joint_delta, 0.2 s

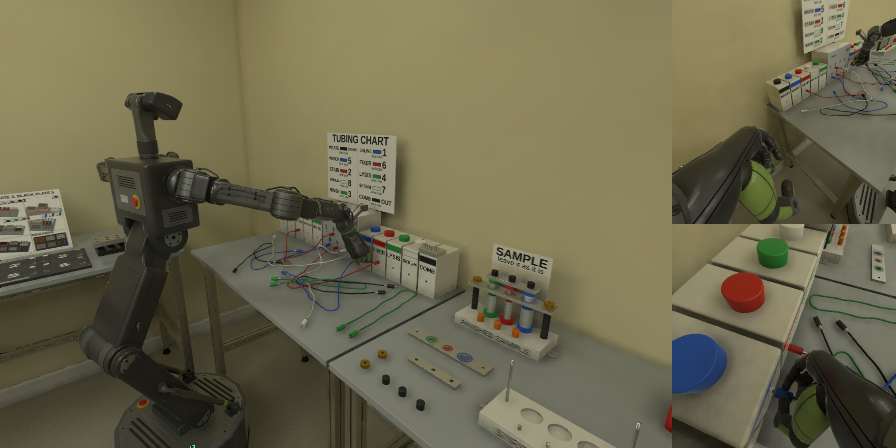R joints 68 71 -85 76 64 -61 133, 522 -553 898, 50 26 -82, -24 -87 -42, 2, tips 16 34 106, 19 57 109, 7 46 62, -10 44 55, -22 42 50. L joints 67 82 -63 89 125 -72 -24, 424 376 1069, -25 -36 -90, -82 57 0, 17, tips 17 -25 106, 17 -70 108, 6 -43 74, -10 -41 66, -21 -39 60. Torso joints 473. Base. Camera -628 -1280 1445, 77 57 -28, 59 -81 -1

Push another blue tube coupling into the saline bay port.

R501497501496500500498498t505517490i503484489m500500500r500500500l500500500 L500499500499500500500501t500500500m500500500r500500500l500500500 B500500500
